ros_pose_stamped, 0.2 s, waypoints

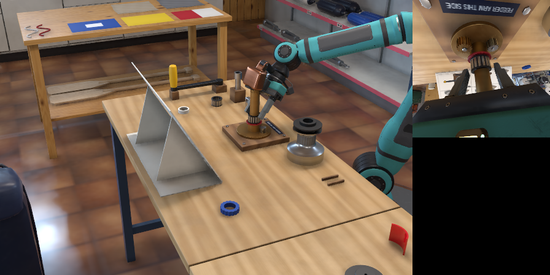R 504 -42 912, 57 34 -74, -52 86 0, 56. Camera 884 1492 1648, -12 -88 -47, -99 14 -2
pose: {position: {x: 0.5037, y: -0.0420, z: 0.9115}, orientation: {x: -0.251, y: 0.900, z: 0.095, w: 0.345}}
gripper: {position: 0.0558}

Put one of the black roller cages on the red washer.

pose: {position: {x: 0.5039, y: -0.0417, z: 0.9408}, orientation: {x: -0.251, y: 0.899, z: 0.095, w: 0.345}}
